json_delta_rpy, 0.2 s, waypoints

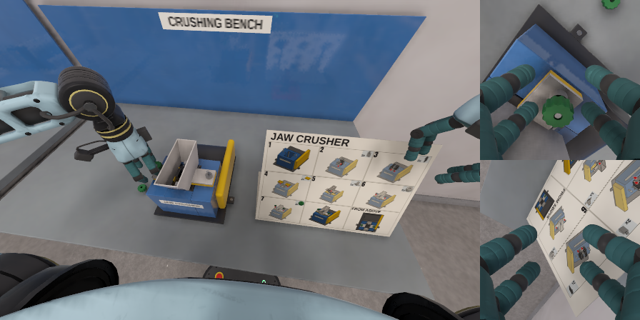R 331 -332 314, 0 -1 -100, 87 49 0, 36, tips 19 -26 131, 19 26 131, -19 26 131, -19 -26 131. L 353 281 184, 1 0 -100, 78 62 1, 40, tips 19 28 131, 19 -28 131, -19 -28 131, -19 28 131. Camera 127 6 549, 60 5 -80, 9 -100 0

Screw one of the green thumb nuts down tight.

{"right": {"position": {"x": -0.1, "y": 0.1, "z": 0.0}, "thumb": {"thumb_x": 0.0, "thumb_y": 0.0, "thumb_z": 0.7}, "index": {"index_x": 0.0, "index_y": -0.1, "index_z": 0.0}, "middle": {"middle_x": 0.0, "middle_y": 0.3, "middle_z": 0.1}, "ring": {"ring_x": 0.0, "ring_y": 0.5, "ring_z": 0.2}}, "left": {"position": {"x": 0.3, "y": -0.2, "z": -0.3}, "rotation": {"roll": 0.0, "pitch": 0.1, "yaw": 0.1}, "grip": 0.35, "thumb": {"thumb_x": 0.0, "thumb_y": -1.9, "thumb_z": 0.0}, "index": {"index_x": 0.0, "index_y": 1.9, "index_z": 0.0}, "middle": {"middle_x": 0.0, "middle_y": 1.8, "middle_z": 0.0}, "ring": {"ring_x": 0.0, "ring_y": -2.1, "ring_z": 0.0}}}
